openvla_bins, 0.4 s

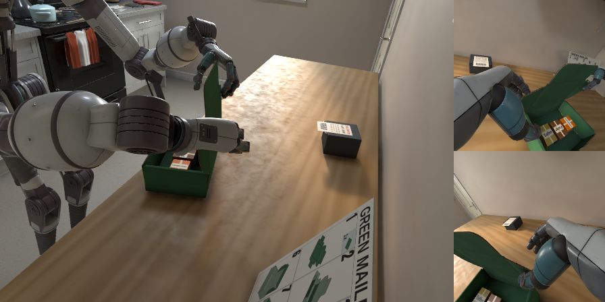R -28 -22 748, -5 15 99, 100 6 4, 59, tips 21 18 153, 30 98 155, 6 98 155. L -50 -203 1032, -30 91 -29, -94 -23 25, 71, tips 21 -12 153, 30 -104 155, 5 -104 154. Base. Camera 1416, 7 -85 -52

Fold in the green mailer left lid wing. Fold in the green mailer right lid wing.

128 128 128 128 128 128 127 128 128 128 128 128 128 128 128 128 118 131 121 128 128 128 150 128 128 128 128 129 128 128 128 128 128 128 128
